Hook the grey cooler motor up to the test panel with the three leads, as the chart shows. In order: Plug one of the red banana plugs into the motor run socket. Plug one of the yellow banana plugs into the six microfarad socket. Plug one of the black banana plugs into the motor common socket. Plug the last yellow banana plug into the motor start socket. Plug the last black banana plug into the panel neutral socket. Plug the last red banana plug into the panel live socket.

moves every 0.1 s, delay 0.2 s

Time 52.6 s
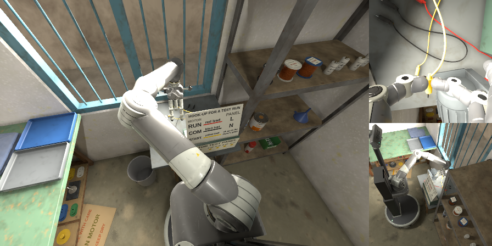C555 R482683412500600493508493401003t500484658i530600674m500511660r470599674e460589324

R481490452501528493500
R481496450499528493500
R482500449497527495500i500498501r500499501e477530454
R484505453496524497500e481533461
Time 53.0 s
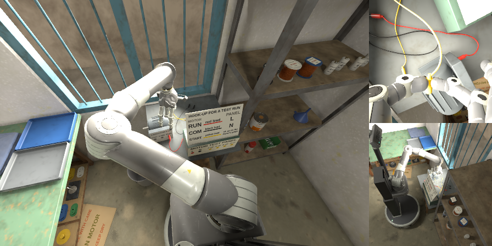C555 R475675387507600498462501408003t500484658i530596675m500511660r470596675e444589292

R486510459496521497500
R488513461496520498500e490532472
R491517461497519498500e489554469
R493521461498518498500e492566470
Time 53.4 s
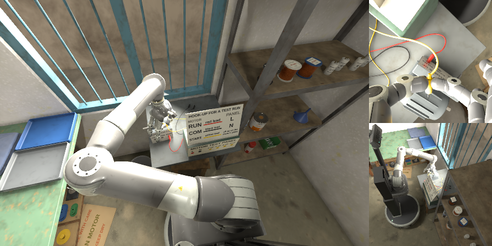C555 R469678367510599491432500427003t500484658i530594676m500511660r470595676e438604276

R498524459497517499500e498562469
R504527453496516501500e503552467
R511527448495515503500e507544468
R519524448494513505500e507528473
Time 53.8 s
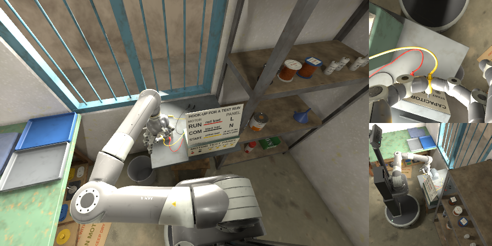C555 R467687349509599487415501448003t500484658i530594676m500511660r470595676e437631261

R530522454493510507500e503507486
R540519464492507510500e496490508
R545515475493505511500e493479533
R547510486494504511500t500517489m500473481e492467556
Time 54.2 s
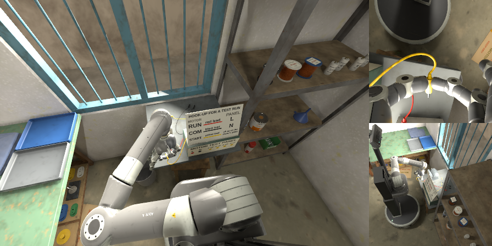C555 R478698327497598479408489463003t500484658i530594676m500511660r470595676e439637254

R545506494495503511500
R540503499497502511500
R535502501498501510500
R532502502498501509500
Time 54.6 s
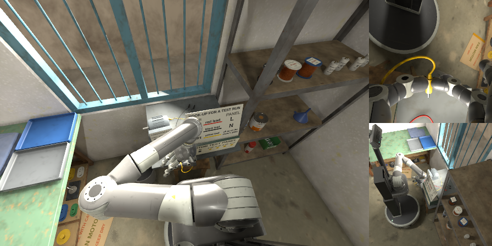C555 R497702322478593471410470470003t500484658i530594676m500511660r470595676e438624284

R532502504498502509500
R532501506499502509500
R530502506499502509500
R529503504499503510500
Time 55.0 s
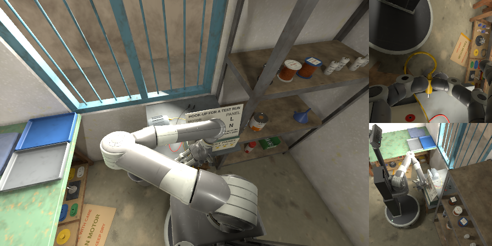C555 R510702323465588470414456473003t500484658i530594676m500511660r470595676e445617310

R528503504500503510500
R529503504500503510500
R530503503499503510500
R531503503500504510500
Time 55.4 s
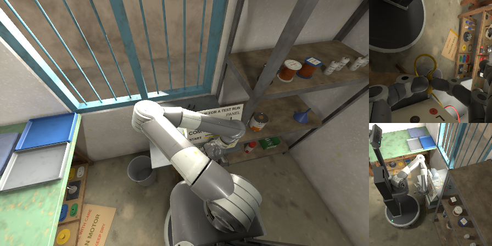C555 R522703325449581471422442476003t500484658i530594676m500511660r470595676e466611338

R532503504500504511500
R533504505500504511500
R535504507500505511500
R538504511500505511500
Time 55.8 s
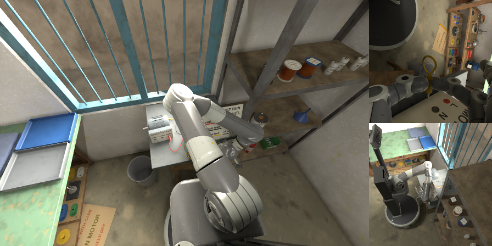C555 R538705328433569474433428482003t500484658i530594676m500511660r470595676e504608361

R539504515501504510500
R536504516501503508500
R529504515500503507500
R520503512500503505500
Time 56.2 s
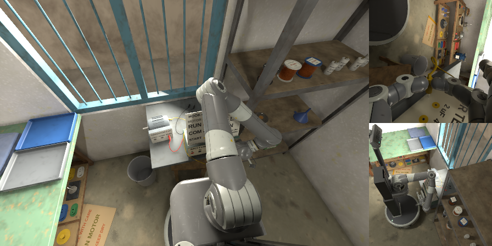C555 R554706334420557479445418485003t500484658i530594676m500511660r470595676e534609365

R513501510500502503500
R506500505
hold
R499500501501500500500
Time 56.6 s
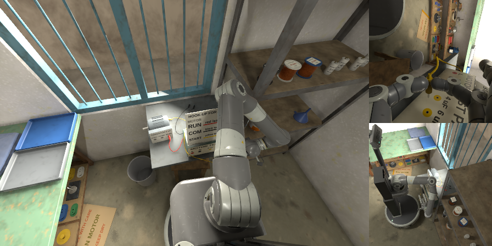C555 R562707339416550481451414488003t500484658i530594676m500511660r470595676e545610365

hold
R500500500
Rt500518489i500508497r500508496
Ri500516491r500516491
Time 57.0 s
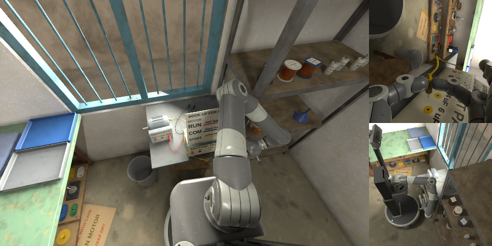C555 R562707339416550482451414487003t500484658i530594676m500511660r470595676e545610365

Ri500516491r500516491
Ri500515490r500515490
Ri500515489r500515489
Ri500513490r500513490
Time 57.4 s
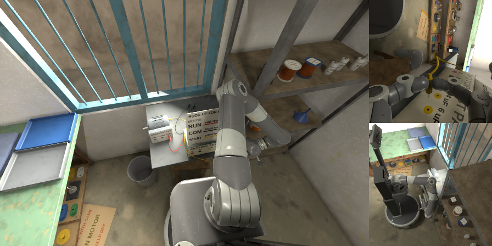C555 R562707339416550482451414487003t500485658i530610668m500511661r470610668e545610365

Ri500509492r500509492
Ri500505496
hold
hold
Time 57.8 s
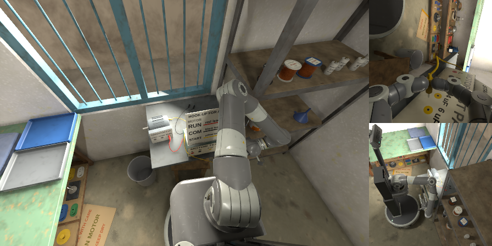C555 R562707339416550482451414487003t500485658i530624657m500511661r470625657e545610365

R499500501
R498500503
R497501504500501501500
R498501504
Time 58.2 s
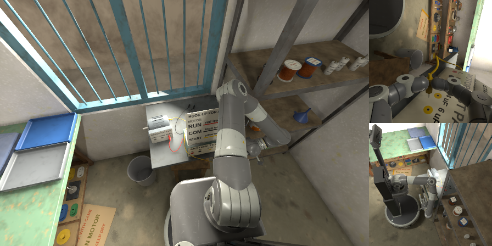C555 R562707340416550482451414487003t500485658i530626656m500511661r470626655e545610365

R499500504500500500500
R499499505
R499500505
R499500505
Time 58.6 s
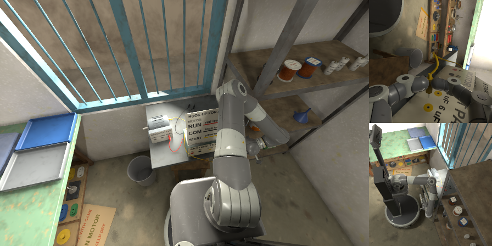C555 R561707342415550482452413487003t500485658i530626656m500511661r470626655e545610365

R499500505
R499500505
R499500504
R499500504
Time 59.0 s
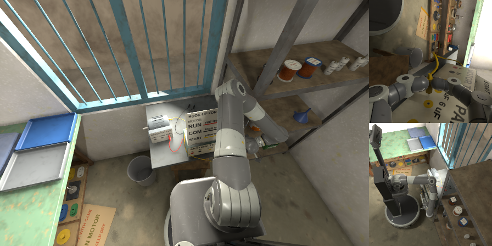C555 R561707344415550482452413487003t500485658i530626656m500511661r470626655e544610365

R499500505
R499500505
R499500505
R499499505
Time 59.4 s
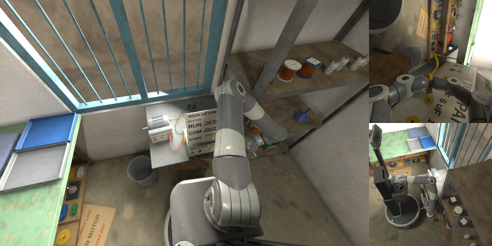C555 R560707346415550482452413487003t500485658i530626656m500511661r470626655e543610365

R499499505
R499500505
R499501505r500499501
R498500506r500496505
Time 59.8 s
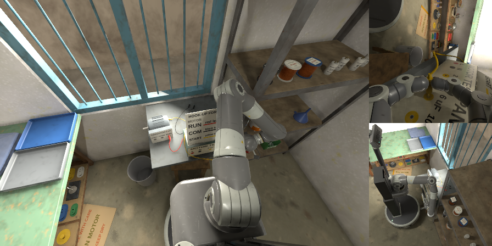C555 R560707348415550482452413487003t500485658i530626656m500511661r470626655e543610365

R498500508r500495505
R498501507r500495505
R498500507500500500500r500498502
R498500508r500503497
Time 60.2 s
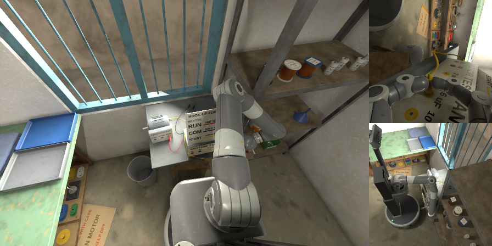C555 R559707350415551483451414487003t500485658i530626656m500511661r470622659e542609365

R498500509500501500500
R498500509
R497500509501500500500
R497500510r500504496
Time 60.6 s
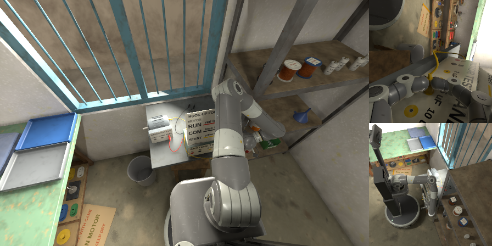C555 R559707351416552483450414487003t500485658i530626656m500511661r470624657e541610366

R500500500499500500500r500503497
Rr500502499
Rr500497503
Rr500495505
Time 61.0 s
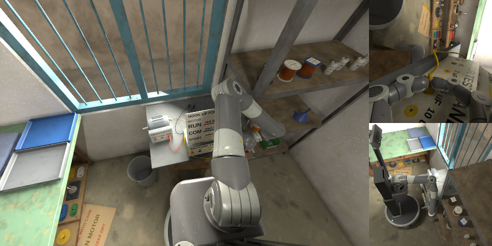C555 R559707351416552483450415487003t500485658i530626656m500511661r470627654e540609365

Rr500495505
Rt500509495m500485491r500499501
R500500499t500499500m500499500r500502498
R501499499t500498500m500501500r500499500
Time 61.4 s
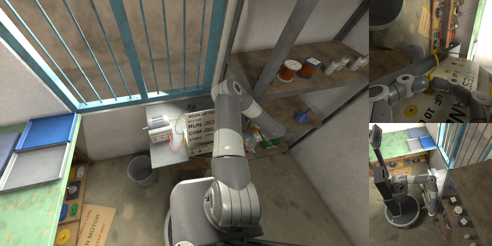C555 R559707351416552483450415487003t500485658i530626656m500511661r470623658e540609365

R501499499t500497500m500503500r500503497
R504498499t500496500m500504500r500505496
R508495500t500493500m500509500r500508493
R514491500t500495499i500499501m500507499r500504496
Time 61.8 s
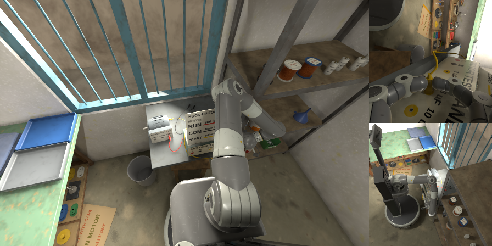C555 R560707351416552483450414487009t500482659i530626656m500514661r470622660e541609365

R519489498t500497499
R517492498
R508496499
Rt500501500
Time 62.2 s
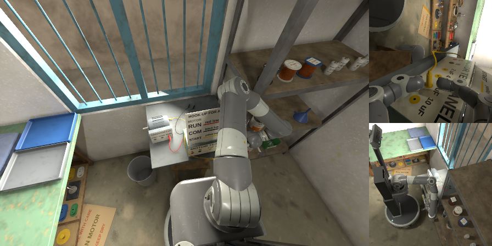C555 R566703350416552483450414487020t500477658i530625656m500520660r470623658e546606364

hold
hold
R498495498501500499500m500499500
R496488497502500497500
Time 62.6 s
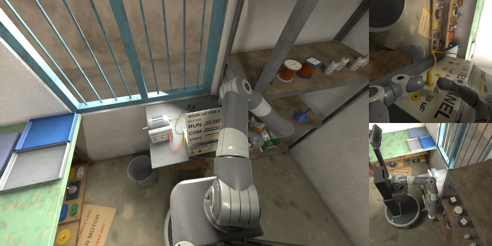C555 R567702350416552483450414487019t500478658i530625657m500520660r470622659e548606364

R494479495502500495500
R491473493502499493500
R488465493504498492500
R484458493504498491500
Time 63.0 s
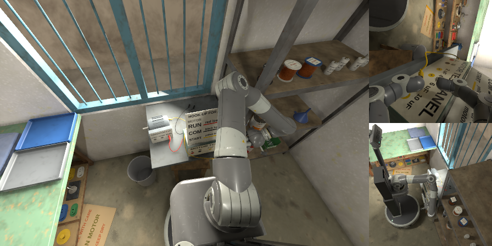C555 R565694348420559485443419484018t500478658i530625657m500520660r470622659e539597363

R482454495504496490500
R481453499505494490500
R481453502505493490500
R480452503505492490500
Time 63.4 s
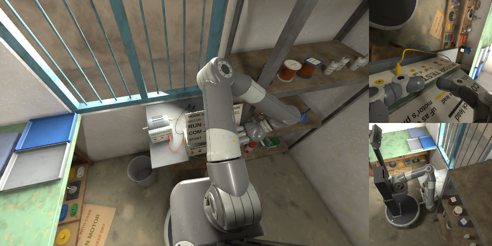C555 R558674346432572487432431475018t500478658i530625657m500519660r470622659e518579355

R479452505506491491500
R478452506506490491500e460459451
R478452509506488492500e465461447
R478452511506486492500e468472450
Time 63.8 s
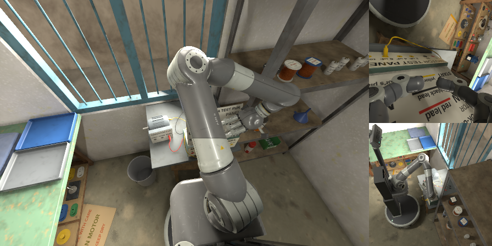C555 R550656347444582487427444461018t500478658i530625657m500519660r470622659e500567342

R477453519505483493500
R477456526504480494500
R480466535503477495500
R482476543502475497500
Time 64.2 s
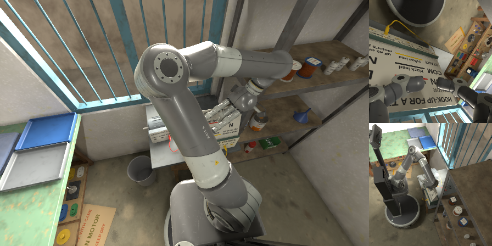C555 R539633355461590483434459437018t500478658i530625657m500519660r470622659e484552316

R482490547500474498500
R482502548499474499500
R481511549499475499500
R482518550500475499500
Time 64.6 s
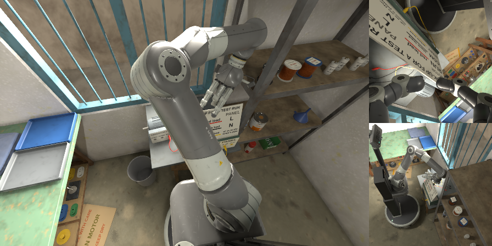C555 R531627374474592470463462416018t500478658i530625657m500519660r470622659e487552319

R485523550500475498500
R488526550500475498500
R486531548501474499500
R483536545502474499500
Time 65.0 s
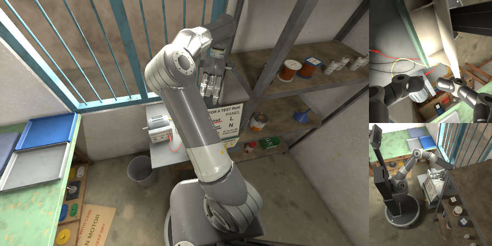C555 R524635393488591461492460409018t500478658i530625657m500519660r470622659e489559330

R482542542503474498500
R483547539505474499500
R485549535506475501500
R487549531507475501500
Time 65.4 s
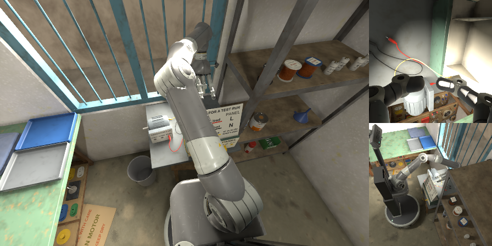C555 R517651413506592461529461412018t500478658i530625657m500519660r470622659e491575343

R488552529508475502500
R487554527507475503500
R489554526507475503500
R491554526507476504500
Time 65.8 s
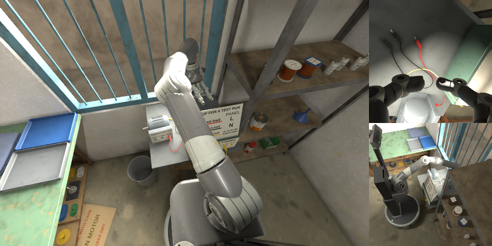C555 R511677428517595474565470430018t500478658i530625657m500519660r470622659e488591349

R491552524507477504500
R492549523506479504500
R492541519505482504500
R494534515504486504500
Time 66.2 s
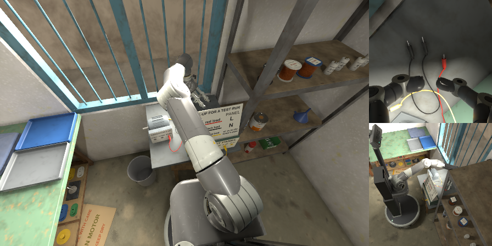C555 R506699439518598488587479456018t500478658i530625657m500519660r470622659e488603353

R496526511503490503500
R498518508503493502500
R501510504502496501500
R500503501
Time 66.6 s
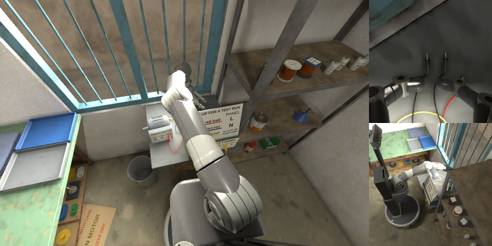C555 R504710444515599493594483470018t500478658i530625657m500519660r470622659e490608355

hold
hold
hold
R501502499
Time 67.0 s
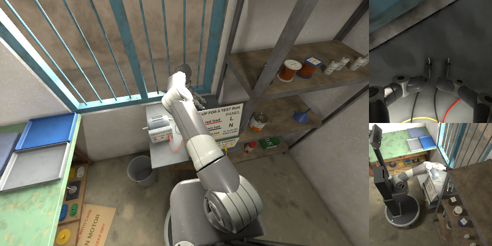C555 R504712445515599495595484472018t500478658i530625657m500519660r470622659e491609355

R501504499501500501500
R500506499
R500505500500500501500
R500505501
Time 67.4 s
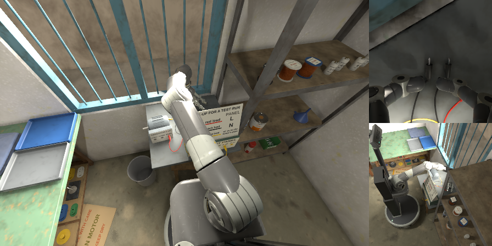C555 R504713444514599496595486472018t500478658i530625657m500519660r470622659e490609355

R501505500
R501506499
R500506499
R500505500
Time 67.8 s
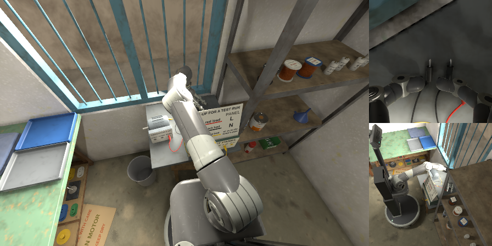C555 R504715444513599495595486472018t500478658i530625657m500519660r470622659e491610356

R500504500
R500503500
R500503500
R500503500
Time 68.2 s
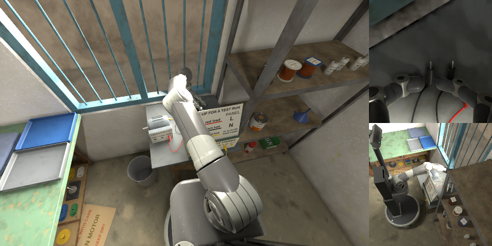C555 R504717444513599495595486472018t500478658i530625657m500519660r470622659e491612356

R500504501
R500505500
R501500500
Rt500499502
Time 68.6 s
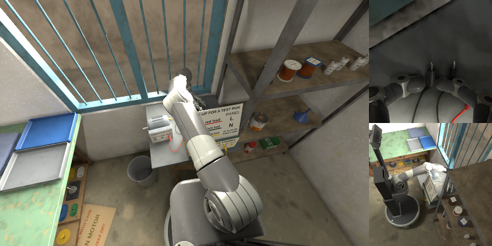C555 R504718445513599496595486472017t500479657i530625657m500519660r470622659e491613356

hold
hold
hold
hold
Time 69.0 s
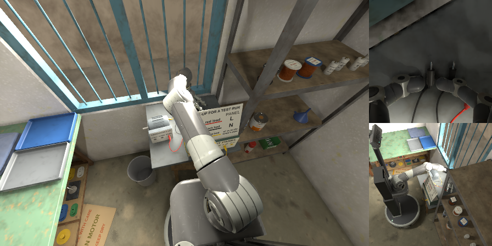C555 R504718445513599496595486472017t500479658i530625657m500519660r470622659e491612356

Rt500505501m500495500r500503497
Rt500505500
Rm500495500
Rt500504500m500495500r500503497
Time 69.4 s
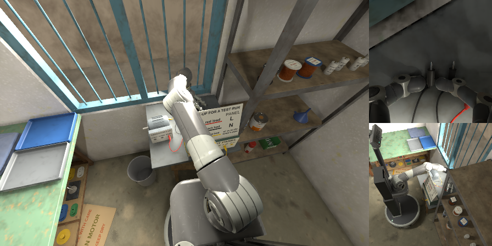C555 R504718445513599496595486472013t500481658i530625657m500517660r470622660e491612356

R500500500m500495500
Rt500499500m500499499
Rt500500498i500498502m500496497r500502498
R500501500t500501498i500495504r500499500
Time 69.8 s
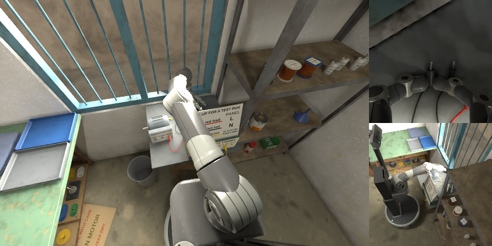C555 R504718445513599496595486472006t500484658i530625657m500513661r470621661e491612356

Rt500503499i500494505m500495498r500498501
Rt500503499i500495504r500499501
R500501500i500493505r500501499
Ri500493505
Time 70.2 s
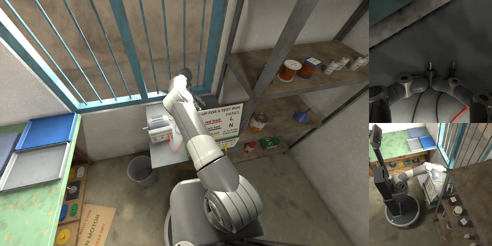C555 R504718444513599496595486472006t500484657i530620661m500512659r470615665e491612356

Ri500493505r500501499
Ri500495503r500497502
hold
hold
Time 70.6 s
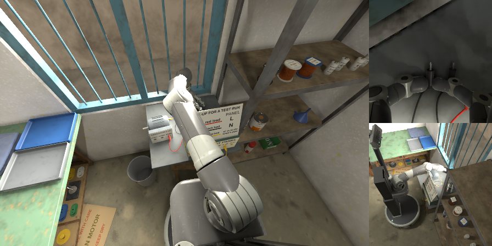C555 R504718445513599496595486472005t500484657i530612667m500512660r470616664e491613356

Rr500496502
Ri500501500r500497502
R500499500i500503498r500501499
R500497499i500504497r500504498
R500493500i500504497r500504497
R500490500t500503499i500504498m500495498
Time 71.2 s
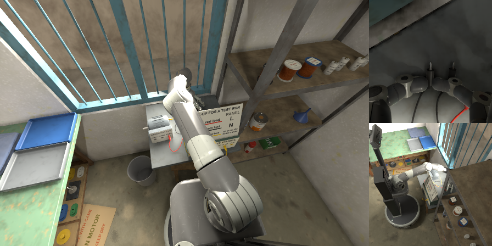C555 R504718444513599495595486472005t500484657i530611667m500512660r470611667e491612356

R501489500t500504498i500502499m500494497r500502498
R501489500i500499501r500500499
R500488500t500505498m500493497r500499501
R500488499t500505497i500498501m500492496r500498502
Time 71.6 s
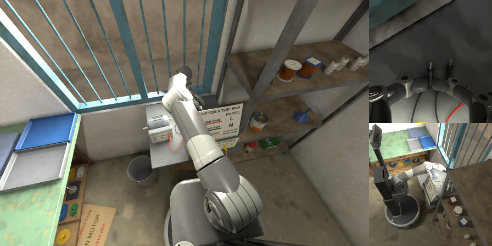C555 R504714444513599496595486471005t500484657i530616665m500512660r470615664e491609355

R501493499
R501498500t500506497i500498501m500490495r500497502
hold
Rt500507496i500498502m500488494r500497501
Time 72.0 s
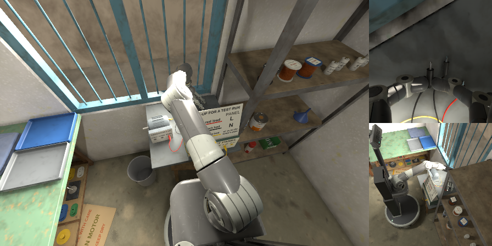C555 R504710444513599496595486472005t500484658i530613666m500512660r470614666e490607355

R500499499
R497494495500498499500t500509495i500497502m500487492r500498501
R493488490500497499500
R488483485500496499500t500510495m500485492r500498502
